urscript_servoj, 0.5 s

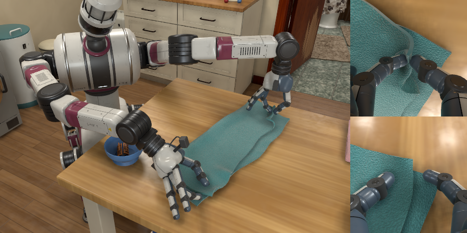R joints 131 -10 98 35 -92 -41 82, 914 191 21, 56 61 -56, 76 -64 7, 36, tips 0 -28 145, 23 103 129, 0 26 147, -23 103 129. L joints 153 -1 -85 74 66 -93 154, 643 556 34, 0 0 -100, 69 72 0, 2, tips 0 11 144, 23 -88 141, 0 -9 146, -23 -78 145. Torso joints 8. Camera 1471 -35 643, -80 23 -56, 27 96 0
servoj([2.2855, -0.1759, 1.7163, 0.6096, -1.6051, -0.7158, 1.4228]) # right
rq_move(182) # right
set_thumb([0.000, -0.028, 0.145]) # right
set_index([0.023, 0.103, 0.129]) # right
set_middle([0.000, 0.026, 0.147]) # right
set_ring([-0.023, 0.103, 0.129]) # right
servoj([2.6642, -0.0261, -1.4888, 1.2980, 1.1434, -1.6160, 2.6855]) # left
rq_move(252) # left
set_thumb([0.000, 0.011, 0.144]) # left
set_index([0.023, -0.088, 0.141]) # left
set_middle([0.000, -0.009, 0.146]) # left
set_ring([-0.023, -0.078, 0.145]) # left
set_torso([0.008])

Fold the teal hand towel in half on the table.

servoj([2.2853, -0.1803, 1.7162, 0.6005, -1.6050, -0.7165, 1.4168]) # right
rq_move(200) # right
set_thumb([0.000, -0.024, 0.145]) # right
set_middle([0.000, 0.021, 0.147]) # right
servoj([2.6646, -0.0255, -1.4890, 1.2960, 1.1435, -1.6165, 2.6870]) # left
rq_move(255) # left
set_thumb([0.000, -0.016, 0.129]) # left
set_middle([0.000, 0.030, 0.118]) # left
